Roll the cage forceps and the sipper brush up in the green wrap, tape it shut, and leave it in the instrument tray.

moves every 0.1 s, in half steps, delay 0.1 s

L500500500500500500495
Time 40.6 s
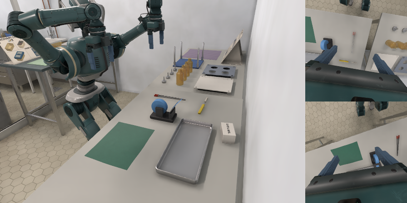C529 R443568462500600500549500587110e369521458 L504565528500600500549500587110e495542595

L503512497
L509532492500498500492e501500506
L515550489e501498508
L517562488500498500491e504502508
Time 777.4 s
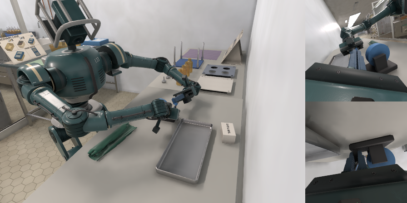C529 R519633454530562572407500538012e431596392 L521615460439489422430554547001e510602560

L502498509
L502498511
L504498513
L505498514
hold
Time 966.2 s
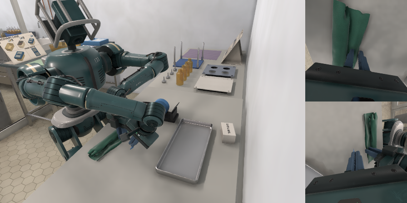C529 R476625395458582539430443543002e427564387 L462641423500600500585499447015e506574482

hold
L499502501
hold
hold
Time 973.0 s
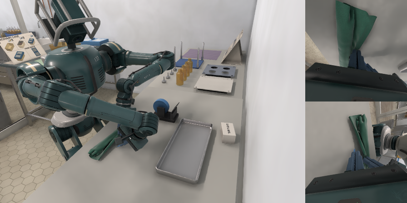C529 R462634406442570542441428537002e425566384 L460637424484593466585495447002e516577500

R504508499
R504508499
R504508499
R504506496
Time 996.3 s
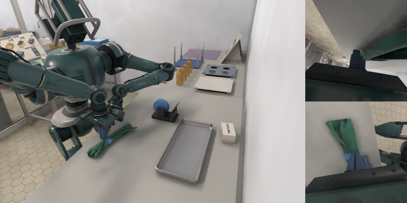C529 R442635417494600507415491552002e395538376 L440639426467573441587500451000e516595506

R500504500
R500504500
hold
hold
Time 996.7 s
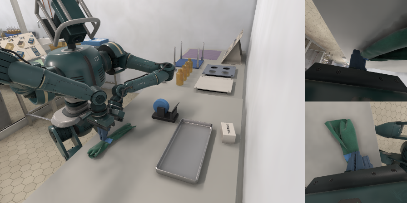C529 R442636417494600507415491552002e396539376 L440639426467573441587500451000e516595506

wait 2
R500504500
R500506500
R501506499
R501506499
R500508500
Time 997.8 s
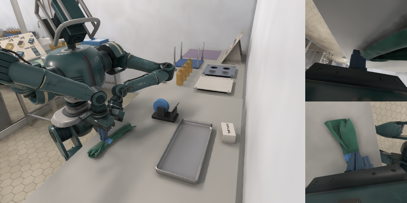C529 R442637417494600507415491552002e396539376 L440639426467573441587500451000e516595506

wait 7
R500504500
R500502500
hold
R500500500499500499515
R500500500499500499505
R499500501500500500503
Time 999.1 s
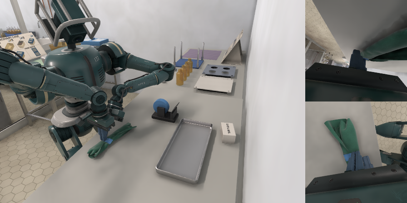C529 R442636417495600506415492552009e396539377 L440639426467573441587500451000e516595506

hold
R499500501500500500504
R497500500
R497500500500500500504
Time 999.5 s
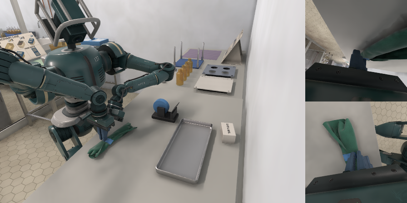C529 R442636417494600506415492552007e396538376 L440639426467573441587500451000e516595506

hold
R499502501
R497502503
hold
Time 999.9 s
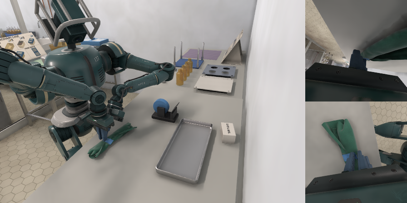C529 R441637417494600507415492552011e396538376 L440639426467573441587500451000e516595506

hold
R500500500500500500505
hold
hold
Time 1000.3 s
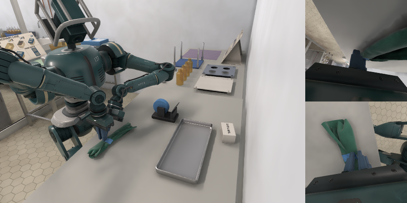C529 R441636418494600507415492552016e396538376 L440639426467573441587500451000e516595506

R500500500500500500497
hold
hold
hold
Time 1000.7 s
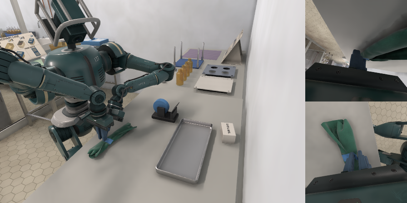C529 R441636418494600507415492552013e396538376 L440639426467573441587500451000e516595506

hold
hold
hold
hold
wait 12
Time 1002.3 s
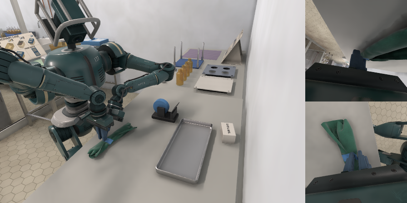C529 R441636418494600507415492552013e396538376 L440639426467573441587500451000e516595506

hold
hold
hold
hold
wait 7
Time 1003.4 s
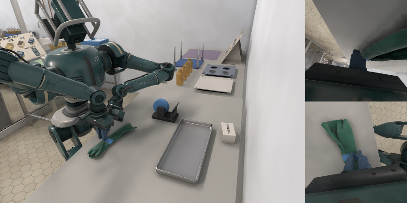C529 R441636418494600507415492552013e396538376 L440639426467573441587500451000e516595506

hold
hold
hold
hold
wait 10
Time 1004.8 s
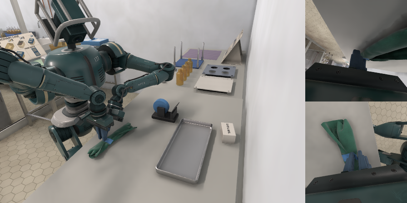C529 R441636418494600507415492552013e396538376 L440639426467573441587500451000e516595506

hold
hold
hold
hold
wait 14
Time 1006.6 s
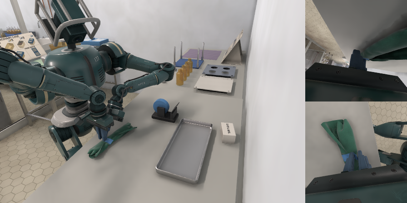C529 R441636418494600507415492552013e396538376 L440639426467573441587500451000e516595506

L500498506
R500502500500500500503 L499496511
L502494514
R499500501500500500503 L502494514
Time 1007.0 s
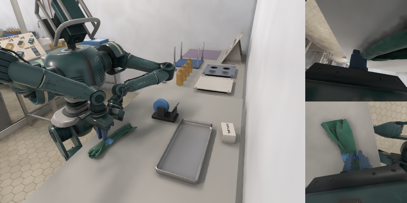C529 R441636418495600507415492552016e396538376 L440639428467573441587500451000e516595507

R499500501 L502494514
R496502501500500500503 L502494514
R496502501 L502494514
R497500503500500500503 L502492517501500499500
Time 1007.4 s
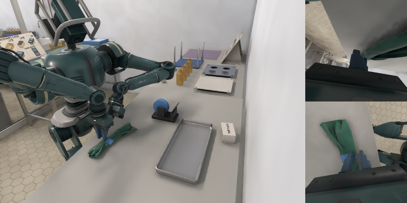C529 R440637418495600506415492552022e395538376 L440637431467573441587500451000e517594510

R497500503 L503490516
R497500503500500500503 L503490516503500497500
R496500501 L503490516
R496500501500500500503 L503490516503500500500
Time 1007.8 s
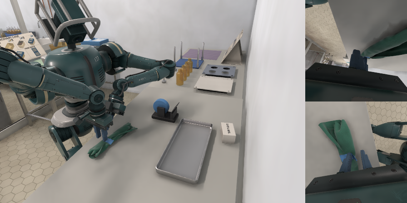C529 R440636418495600506415492552028e395538377 L441635434468575442587499451000e518592512

hold
R499500501
hold
L500500500
hold
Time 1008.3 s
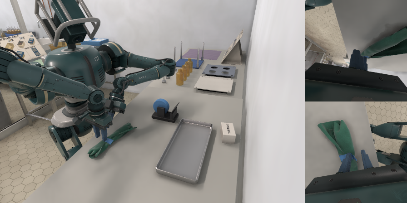C529 R439636419495600506415492552031e395538377 L441634435467575442587500451000e518591513

hold
R500498500
R500496500
R499494499
R499494499
R501494499
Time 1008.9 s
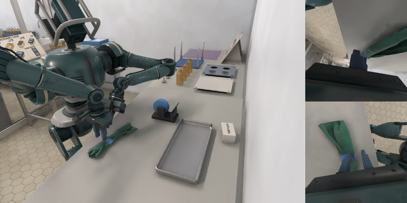C529 R439635419495600507415492552031e394537377 L441634435467575442587500451000e518591513

R501494499
R501494499
R500494500
hold
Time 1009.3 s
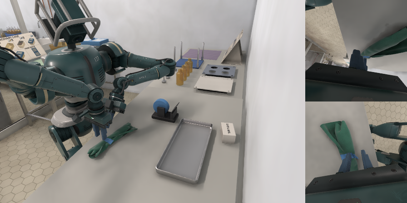C529 R439634418495600506415492552031e393537377 L441634435467575442587500451000e518591513

hold
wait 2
R501494499
R504490499
R504488499
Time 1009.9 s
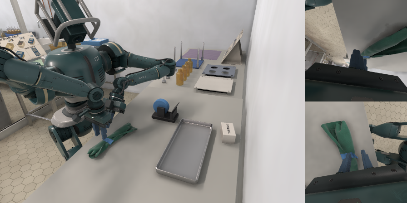C529 R439633418495600507415492552031e393537377 L441634435467575442587500451000e518591513

R503488500
R503486500
R506488500500500500495
R506492500
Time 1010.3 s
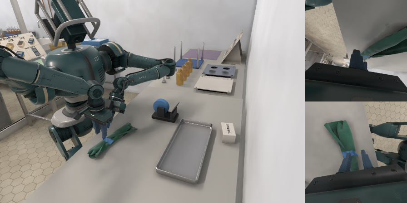C529 R440630418495600506415492552028e392536377 L441634435467575442587500451000e518591513

R506496500500500500495
R506498500497500500495
R506498500497500500495
R506498500499500499495
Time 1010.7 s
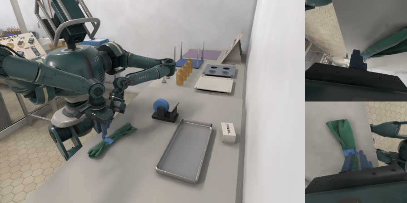C529 R441630418495600505415493552018e393535378 L441634435467575442587500451000e518591513

R506500500499500499495
R504500499499500499495
R504498499499500499496
R504498499499500499497
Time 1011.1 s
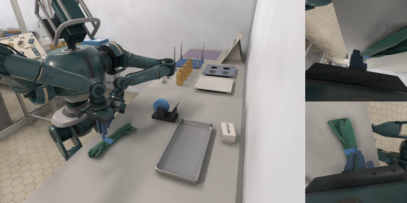C529 R442629418496600504415494552008e393535378 L441634435467575442587500451000e518591513

R507498499
R507498499497500500497
R506500500
R503500500499500499500
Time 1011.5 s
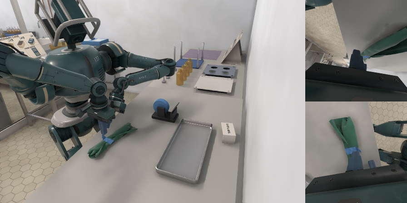C529 R444629418496600503415495553000e395534379 L441634435467575442587500451000e518591513

hold
hold
R501504499
R503508497
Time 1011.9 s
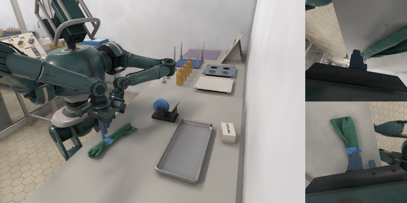C529 R444629418497600503415496553000e395534379 L441634435467575442587500451000e518591513

R503512494
R503512494
R503510494
R503510494
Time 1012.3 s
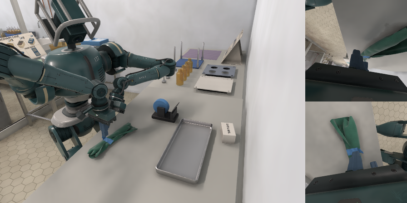C529 R445632417497600503415496553000e396536378 L441634435467575442587500451000e518591513

R500510497
R499510501
R499510501
R497510500
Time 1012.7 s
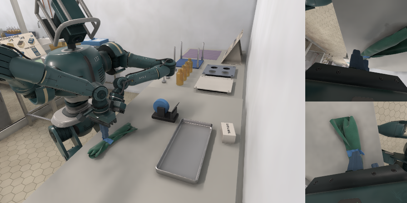C529 R445634417497600503415496553000e397537378 L441634435467575442587500451000e518591513

R496510501
R496510501
R496508501
R497506500
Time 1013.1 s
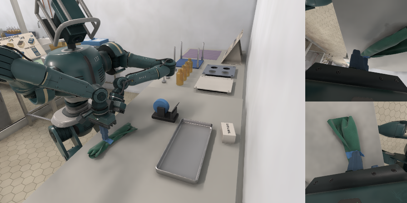C529 R444636417497600503415496553000e397537378 L441634435467575442587500451000e518591513

R499504501
R500506500
R499506501
R499506501
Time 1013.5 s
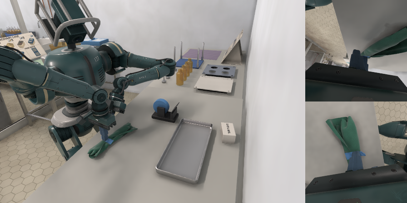C529 R444637417497600503415496553000e398538378 L441634435467575442587500451000e518591513

hold
hold
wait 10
R500504500
hold
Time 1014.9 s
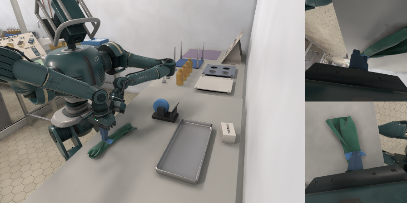C529 R443637417497600503415496553000e398538378 L441634435467575442587500451000e518591513

R499506501
hold
hold
hold
hold
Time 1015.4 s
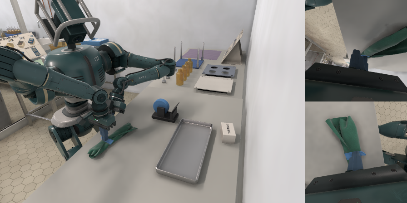C529 R444637417497600503415496553000e398538378 L441634435467575442587500451000e518591513

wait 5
R500500500
R499494499
R499490499
R499486499
R500486500
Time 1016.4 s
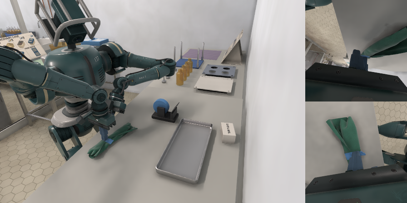C529 R443636417497600503415496553000e397537378 L441634435467575442587500451000e518591513

R499488499
R493492493506500497500
R488496487513502496500
R487500482517502495500
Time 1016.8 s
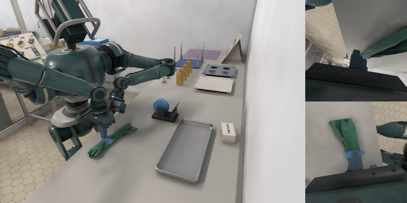C529 R442633416498600507415495553000e391538375 L441634435467575442587500451000e518591513

R488500484517502495500
R487500485516500494500
R485498487516500494500
R485498487517502495500
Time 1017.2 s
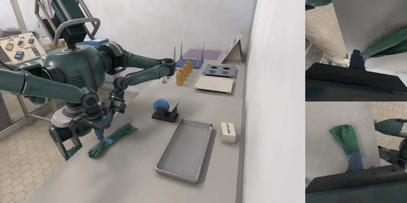C529 R439633412503598519415492552000e380544370 L441634435467575442587500451000e518591513

R488500487517502495500
R492502491
hold
R500500500
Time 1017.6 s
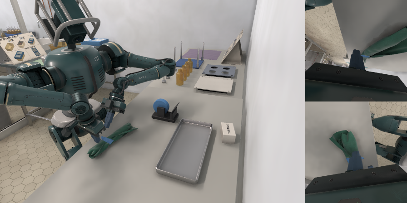C529 R437633410505596527415490552000e374548367 L441634435467575442587500451000e518591513

hold
Re497506497 L499500499501502499500
R501504499497502497500 L499498490504504496500
R501510499495504494500e492512494 L497496481509504495500
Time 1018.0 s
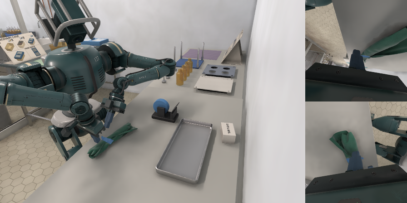C529 R438633410505596526415490552000e373548367 L441634435467576443587500450000e518590511

R500512500492504491500e489514494 L493494477510504493500
R500510500495504491500e489514494 L493494477512506492500
R500508500497502494500e492514494 L494492476512506492500
R501506499e497516494 L494494476510506493500
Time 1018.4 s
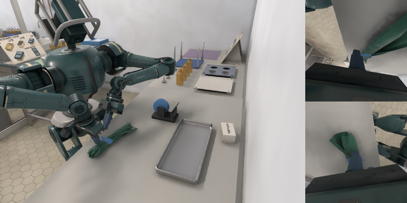C529 R438635410511597522417497555000e371551366 L440633431469581450585500447000e516585502

R501506499e500516494 L493500477509504495500
R501506499e499516496 L494502478509504495500
R500506500e500512497 L494504478509504495500
R499506501 L494504478507504493500
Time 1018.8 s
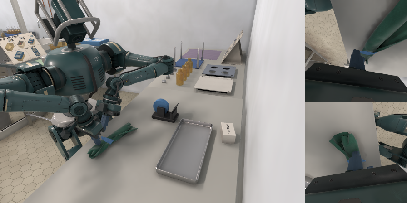C529 R438637410511597522417497555000e371554365 L438633426471586457583500444000e513582494

L493502477506504495500
L492504480507502496500
L495508486
L500510494501500499500
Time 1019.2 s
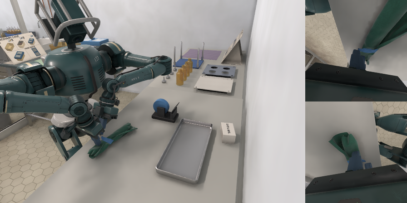C529 R438637410512597522417498555000e371554364 L437634421473589462582500442000e510581488

L501512499
L501510499
L501510499
R500504500500500500500 L501510499
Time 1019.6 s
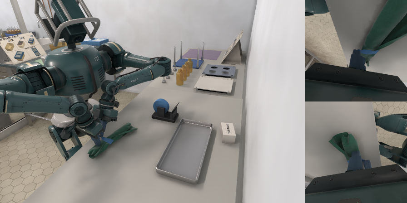C529 R438637410512597522417498555000e371554364 L437636421474589462582500442000e510582488

L501510499
L501508499
L501508499
L503508500e500496500
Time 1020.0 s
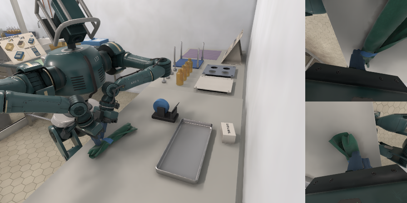C529 R438637410512597522417498555000e371554364 L437638421474589462582500442000e510583489

L501508499
L501506499
hold
hold
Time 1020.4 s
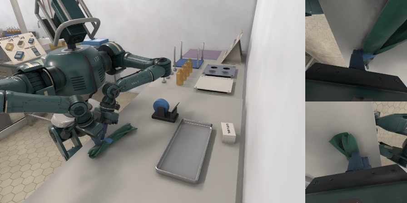C529 R438637410512597522417498555000e371554364 L438639421474589462582500442000e510583489

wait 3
L501500499
L504502499
hold
L504500499
L504500499
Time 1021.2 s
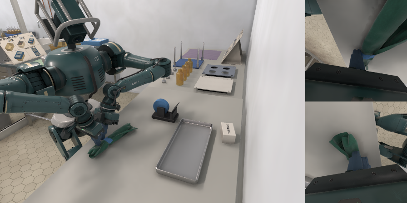C529 R438637410512597522417498555000e371554364 L438640421473589462582500442000e510583489

L506500497
hold
hold
hold
